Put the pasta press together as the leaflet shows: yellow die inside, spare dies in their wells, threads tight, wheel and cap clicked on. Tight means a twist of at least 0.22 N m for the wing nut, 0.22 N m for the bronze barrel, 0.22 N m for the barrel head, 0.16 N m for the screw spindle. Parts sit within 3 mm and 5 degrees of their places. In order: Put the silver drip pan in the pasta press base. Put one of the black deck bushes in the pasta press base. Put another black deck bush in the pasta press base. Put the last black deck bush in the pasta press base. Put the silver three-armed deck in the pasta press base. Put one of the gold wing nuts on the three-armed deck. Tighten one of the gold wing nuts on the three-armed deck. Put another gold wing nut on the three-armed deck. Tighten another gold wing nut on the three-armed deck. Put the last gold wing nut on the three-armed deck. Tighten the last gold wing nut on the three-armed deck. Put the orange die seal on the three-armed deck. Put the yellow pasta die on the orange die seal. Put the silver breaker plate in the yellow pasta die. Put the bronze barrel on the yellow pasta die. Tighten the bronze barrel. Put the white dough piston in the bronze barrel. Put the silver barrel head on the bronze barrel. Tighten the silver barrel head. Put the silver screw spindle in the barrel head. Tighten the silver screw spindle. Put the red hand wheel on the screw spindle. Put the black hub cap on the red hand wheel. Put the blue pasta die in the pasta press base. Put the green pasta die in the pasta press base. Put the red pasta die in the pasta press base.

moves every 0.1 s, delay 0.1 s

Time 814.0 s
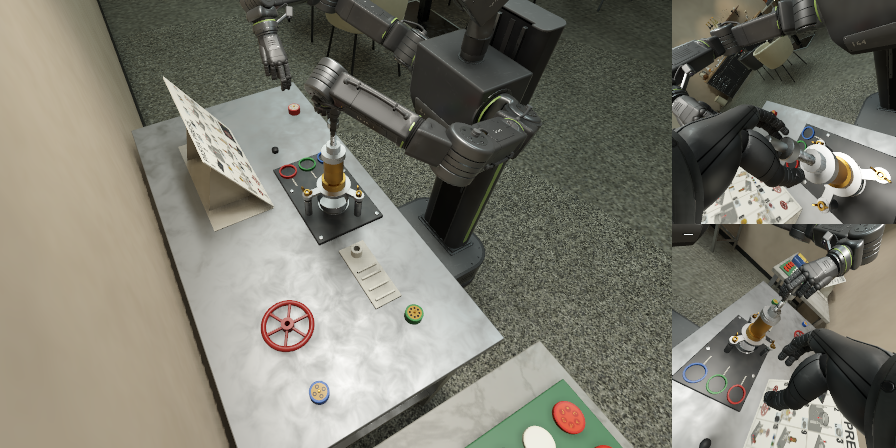C554 R463650483501600500539500408046t513510604i520568606m505568605r492534555l483533550e494625560 L498652439500600500503500400049t513491604i520430605m505430605r492465552l482467547e560627384

L502499499500499499500r500500502l500500501e502491503
L502499499500492499500r500500501l500500501e507488499
L502499499500482499500l500500501e514488495
L502499499500467500500r500501501l500500501e524484489
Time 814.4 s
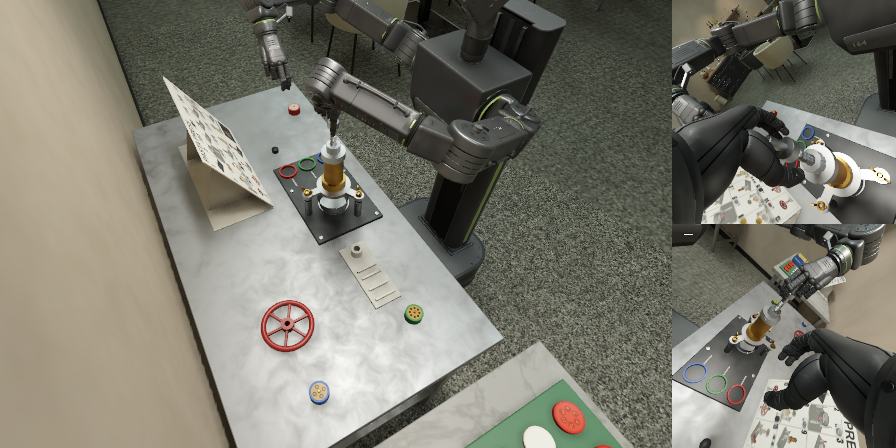C554 R463650483501600500539500408046t513510604i520568606m505568605r492534555l483533550e494625560 L498653439501600500504500400049t513491604i520430605m505430605r492466555l482467548e561624384

L502499499500454500500l501500501e532478488
L502499499500446501500l501500501e537469492
L502499500500442501500e537461501
L502499500500441501500l500500501e535453513
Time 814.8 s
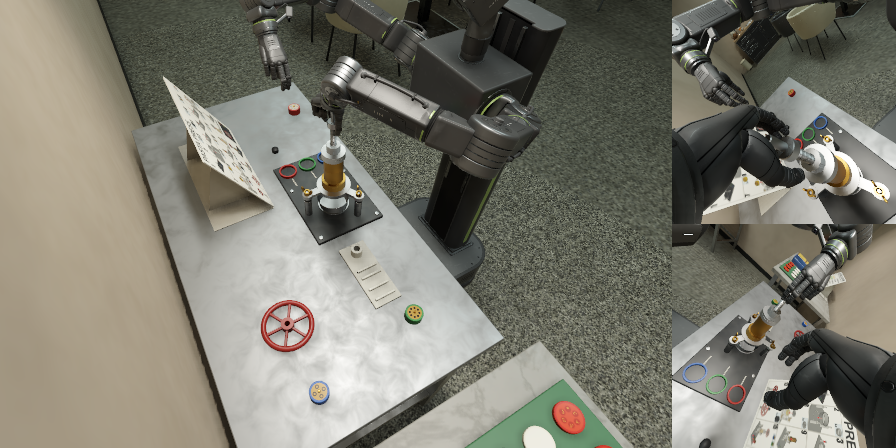C554 R463650483501600500539500408046t513510604i520568606m505568605r492534555l483533550e495625560 L498653438501600500545499411048t513491604i520430605m505430605r492466556l482467549e569618381

L502499501500440501500e532447527
L502499501500440501500e527442542
L502499500500440501500e520445552
L501498499499439501500e509457550
